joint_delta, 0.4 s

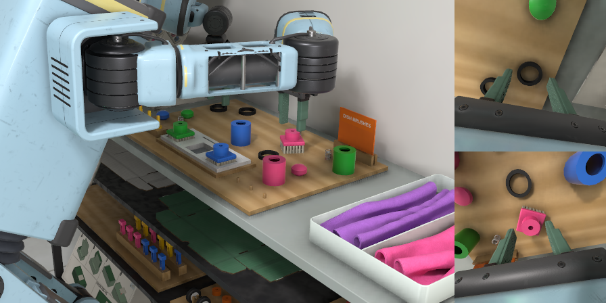R joints 118 21 -92 81 -91 87 -120, 570 -92 81, 0 0 -100, -1 100 0, 51. L joints 121 37 -103 82 93 -79 44, 590 243 46, 0 0 -100, 0 100 0, 61. Torso joints 380. Base. Camera -385 -1217 612, 52 76 -38, 82 -57 0

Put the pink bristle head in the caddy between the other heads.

L498498499497497501498500 B500500500
